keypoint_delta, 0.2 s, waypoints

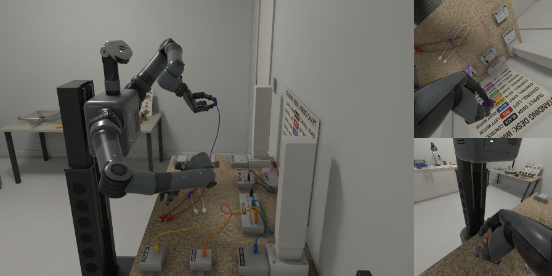R -168 675 1159, -41 85 -34, -51 10 86, 11, tips 17 27 123, 25 66 125, 6 44 75, -13 40 66. L 25 341 1417, 100 1 -1, 1 -100 -7, 3, tips 16 -32 123, 24 -57 124, 6 -45 64, -14 -43 56. Base. Camera 808, 0 34 94, 100 0 0

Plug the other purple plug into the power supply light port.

R500500500t500500500i500500500m500500500r500500499 L505517495496473515500464516t505481493i499519491m500500500r500500500 B500500500
